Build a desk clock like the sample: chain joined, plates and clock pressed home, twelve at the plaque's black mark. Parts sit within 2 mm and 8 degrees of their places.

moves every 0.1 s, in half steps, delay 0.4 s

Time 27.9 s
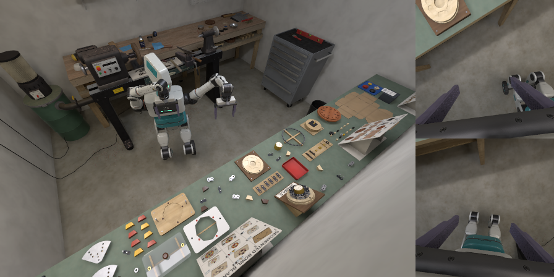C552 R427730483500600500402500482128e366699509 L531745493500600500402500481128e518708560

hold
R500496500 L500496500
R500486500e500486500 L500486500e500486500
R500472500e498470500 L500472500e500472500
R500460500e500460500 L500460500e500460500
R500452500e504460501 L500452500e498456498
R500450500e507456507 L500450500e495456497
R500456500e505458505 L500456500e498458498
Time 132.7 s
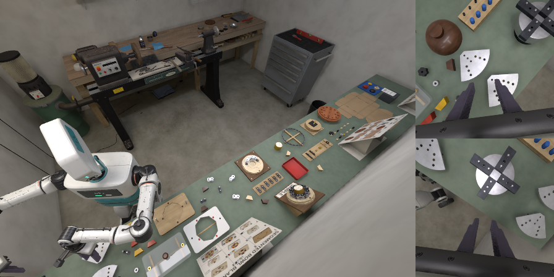C552 R264768255500600500446500416030e228719318 L346774270496597477401500515050e423711291

hold
hold
R515500506500498500496 L518498499500498500494
R532500514 L540496498500494500500
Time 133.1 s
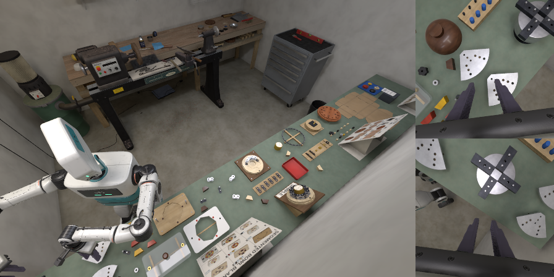C552 R264768256500600500446500416030e228719318 L346774271496597477401500515050e423711292

R548502521500496500500 L563492499498492500500
R558502526500494500506 L575490499498492500496
R565502529500494500500 L583490498500490500500
R567502531502494500500 L586490496500488500500
R569502530502494498500 L589490497500488500500e576498536
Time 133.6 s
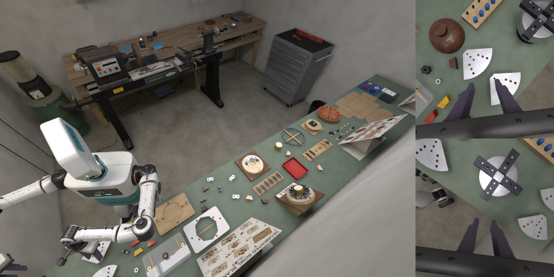C552 R267768257500600500447500415030e228719318 L350774271497597476401500513044e427711292

R569502532500494498500 L589490499500488500500e574498540
R569502532500494500500 L589492499500490498500e571502542
R569502530502494500500 L591492499498490498500
R569502529502494498500e529486474 L591492497498488500500
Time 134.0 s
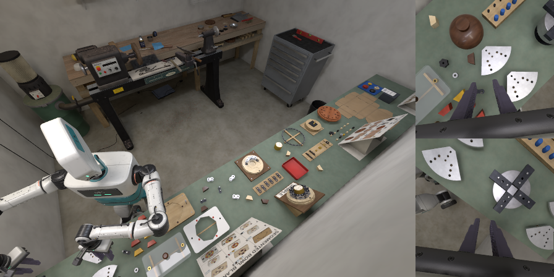C552 R283768264499600500451499413026e231718314 L370772270498597475400499504040e448712299

R569502530500494498500 L588492495500488500500
R569502530500494500500 L586492494500488498500
R571504528502494500500 L585494488500490498500
R570506524502494500500 L579500474500490498500
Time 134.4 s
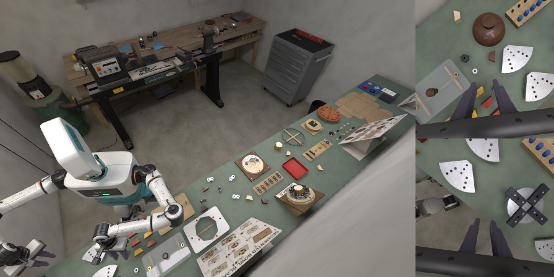C552 R298769271499600500455500411026e237716308 L390770270500596474400499496040e464713310

R570506522500492498500 L575506463500490500500
R571510516500492498500 L570510454500492500500e518508524
R572514510500494500500e558492467 L567514446500492498500
R574516506500494500500e562492469 L566514442500492498500
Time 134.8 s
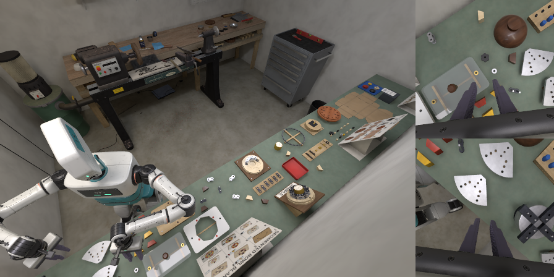C552 R314769277499600500459500409026e246714300 L409768267502596473401499488040e474717320

R573516504500492498500e562498469 L566516442498492500500
R575516501500492498500e565502473 L567516444498492500500
R575516501500494498500e567502476 L569516444498492498500
R573516502500494500500 L567516444500492498500
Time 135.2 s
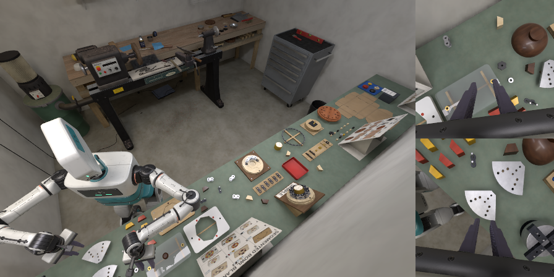C552 R329772280499600500464499407026e259712293 L425771257504597474402499482040e476719324

R573516500500492500500 L566512442498492498500
R573518500500492498500 L566514442498492500500
R573518500500494498500 L565514444498492500500
R572520498500494498500 L563518445498492498500
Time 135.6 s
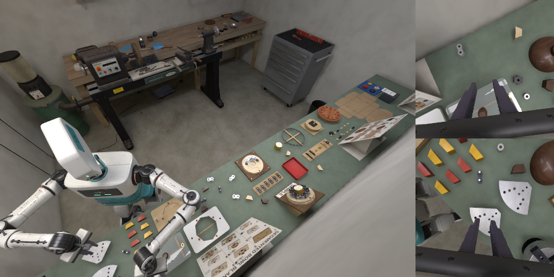C552 R344775281499600500469500405026e270713289 L438774246505596474403499476040e477720324

R568522498500492498500 L559524447500494498500
R557530500e555510500 L548538453498496498500
R544538500498496498500 L533552461498496498500e483516478
R528544500 L520558471
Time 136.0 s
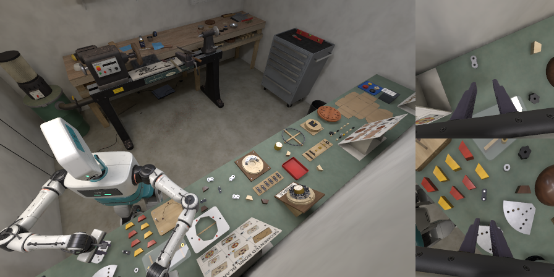C552 R362779280499600500474500403026e290715285 L454777232507596475405499470040e473722318

R514546498 L511558478
R504542499 L504550485
R502528502500498500500 L501534490
R500514502 L499516494
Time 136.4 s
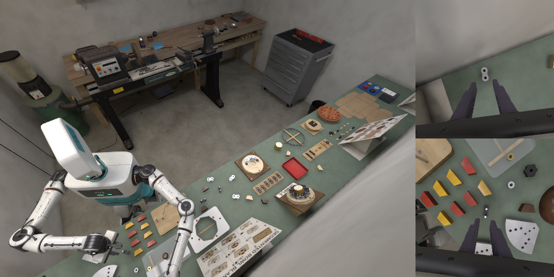C552 R374786280499600500478500402026e300718285 L464787222508596475406499467040e469726313

L500506498
hold
R500500500
hold
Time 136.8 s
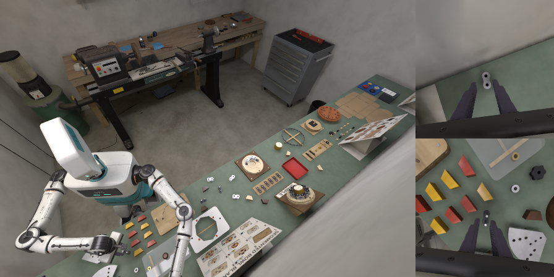C552 R375794280499600500479500402026e301721284 L465796220508596475406500467040e467729311

R500506498 L500506498
R499514496 L499512494500502500500
R499522494500502498500 L499520492
R499528496 L499526490500502502500
R499530496 L499528490
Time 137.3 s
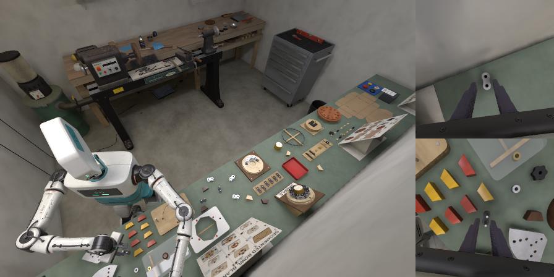C552 R375795280499600500479500402026e301722284 L465797219509596474406499467040e467730311

R500530498 L499526490500502500500
R500522500 L501520494
R500514500 L499514496
R500506500
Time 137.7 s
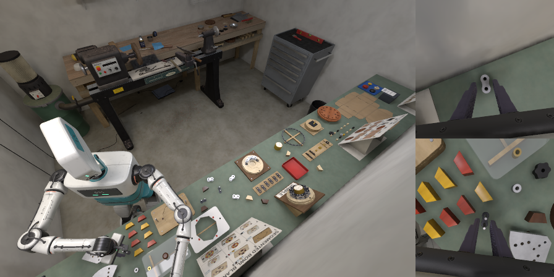C552 R374800279500600500478500402026e300724284 L465802218507596475405499468040e466732310

hold
hold
hold
R500500500502500500495 L502500500498500500495
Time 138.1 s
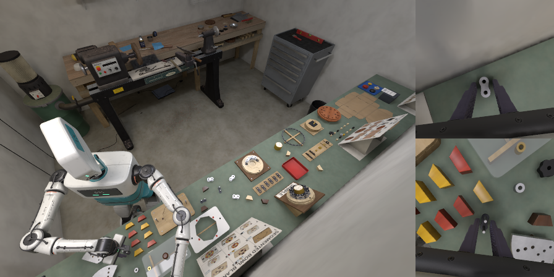C552 R374804279500600500478500402026e300727284 L465805216507596475405499469040e464734308

hold
L500500500500500500500
hold
hold
R500500500500500500495 L500500500500500500495
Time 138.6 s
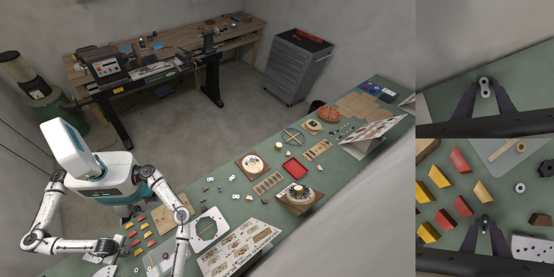C552 R374804279500600500478501402026e300727284 L465805216507596474405499469040e464734309

hold
R500500500500500500495 L500500500500500500495
hold
R500500500500500500497 L500500500500500500495
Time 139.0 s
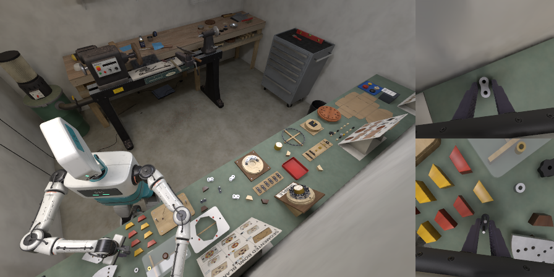C552 R374804279500600501478501402016e300727284 L465805216507596474405499469030e464734309

hold
R500500500500500500497 L500500500500500500495
hold
hold
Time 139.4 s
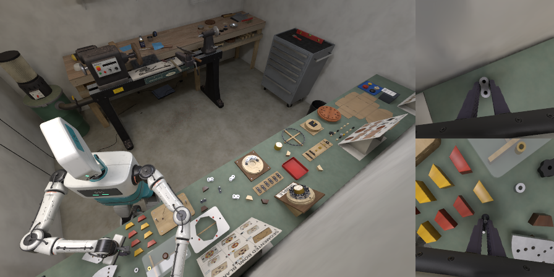C552 R374804279500600501478501402007e300727284 L465805216507596474405499469023e464734309

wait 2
R500490500 L498482502
R500480498 L497460505
R500470500 L497440508
R500462500e500492500 L498430512e509464509
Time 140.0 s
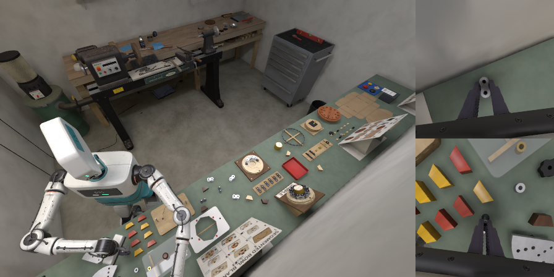C552 R374804279500600501478501402006e300727284 L465805216507596474405499469023e464734309

R498458500e498474502 L498424514
R496458503 L493424521500502500500
R492458503 L487434536502506500500
R488460504 L481444549502508500500
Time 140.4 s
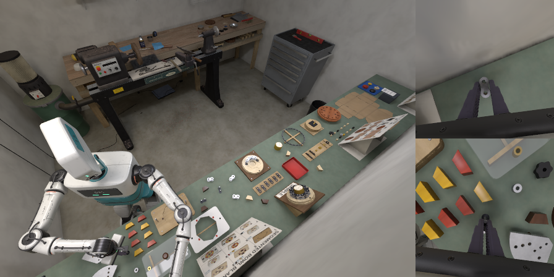C552 R375799279500600501478501402006e300726284 L464796218508596474405499469023e466731310

R484466504 L476456560500510500500e537480545
R481468507 L471462569500512502500
R475472510 L470466573502514502500
R469476510 L470470575502514502500
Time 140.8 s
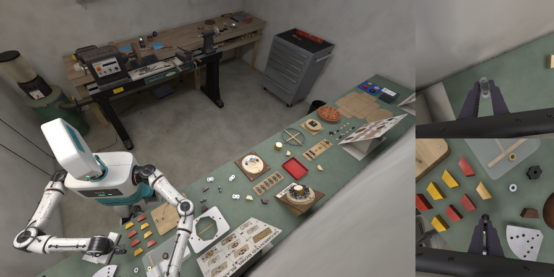C552 R373790279500600500478501402006e299721284 L462781224507596474404499471023e470724314

R467476513500500502500 L468470575502514502500
R466476513 L471474577502514500500
R464476513 L471480579502516500500
R464478513500502500500 L471484579502516502500
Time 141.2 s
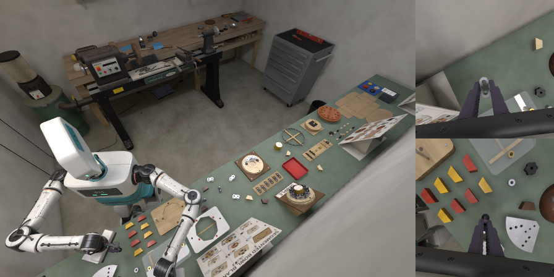C552 R368783281501600500478501402006e294716285 L456772239505596473402499480023e478721325

R464478513 L471488581502518502500
R464478513 L471492583502518502500
R464476513 L471492583502518502500
R464476513 L473492583502518500500
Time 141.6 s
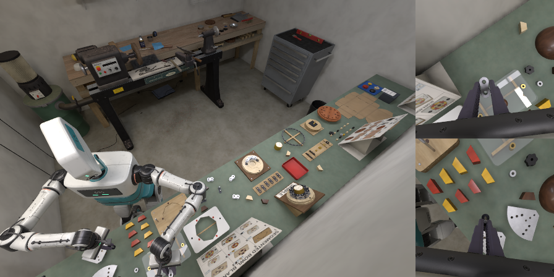C552 R361778284500600500478500402006e287714285 L450767256502596472400500491023e483721336

R464478513 L473492583502518500500
R466478513 L473492581502518502500
R469478510 L474492574502516502500
R471482510 L477494564502514502500
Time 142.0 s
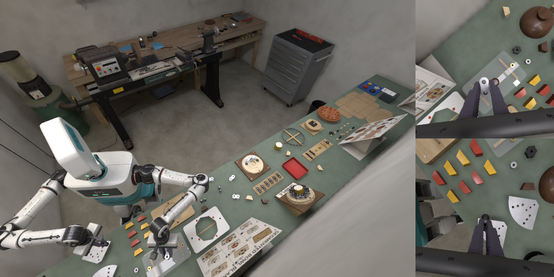C552 R352772287500600500477500403006e277711287 L443764276498596472400500506023e488724351

R479486507 L482496547502512502500
R486492504 L488496532502508500500
R492496501 L494498517
R498498500500500502500
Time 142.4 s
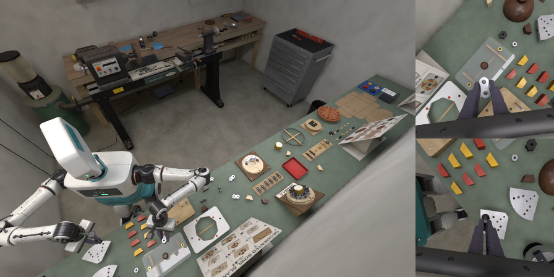C552 R345768290500600500477500403006e270709289 L438763292495596473402500518023e490725361

hold
hold
hold
B498500495
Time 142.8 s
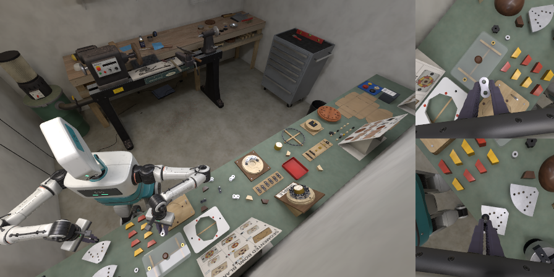C552 R343767290500600500477500403006e268709290 L437762297494596474402500521023e490726363

B496500487
B493500478
R498500500 B491500469
B488500460
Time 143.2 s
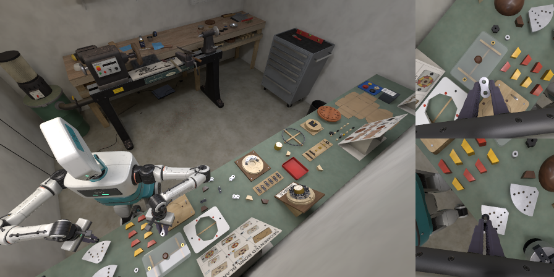C552 R343767290499600500477500403006e269709290 L436762297494596474402500521023e490726363

B486501452
R498500502 L498498500 B483501445
B481501438
R498500502500502500500 L498500500498502500500 B480501433
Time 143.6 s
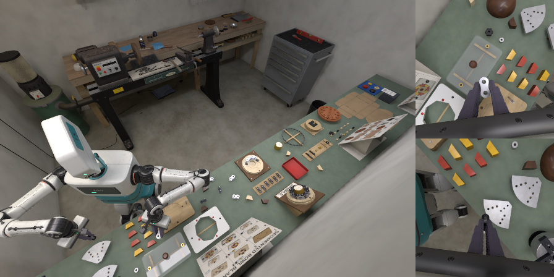C552 R336767294499600500470500405006e264709298 L430762294492596475404499529023e489726357

B479502428
L500500500 B478502425
B477502422
L500498500 B476501420
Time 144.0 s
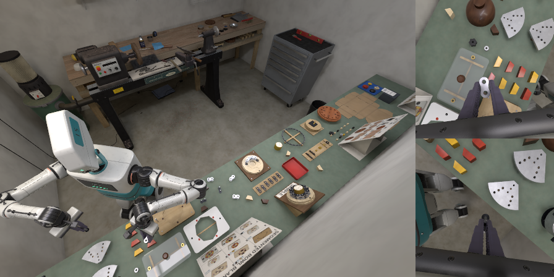C552 R322767306499600500453500412006e252709321 L414762289487596476411499545023e484726342

B476501420
B476502421
B477502422
B478502425
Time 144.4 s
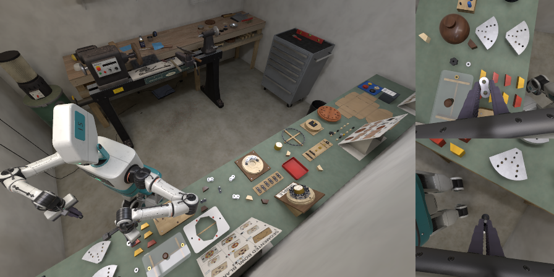C552 R307767325499600500433500425006e243709355 L393762286482596480424500565023e473726322

B479501429
B480501434
B482501439
B484501446
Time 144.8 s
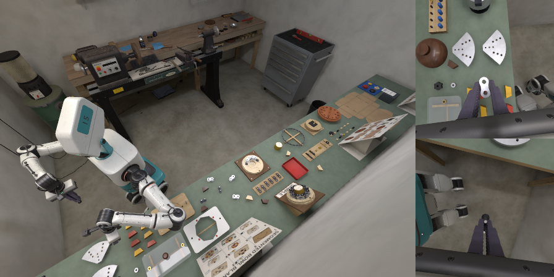C552 R296767350500600500416500446006e242709401 L368762290477596485445500583023e453726301

R500500498 B486501453
B488501461
L502500500 B491500470
B494500479
